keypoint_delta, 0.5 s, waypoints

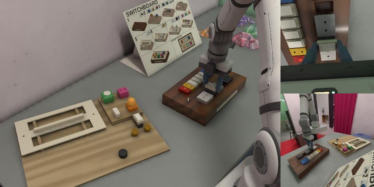R 267 694 919, 0 100 0, 75 0 -66, 44. Base. Camera 788, -1 62 78, 100 1 0

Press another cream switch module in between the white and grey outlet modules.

R500513500508500492490500508 B500500500
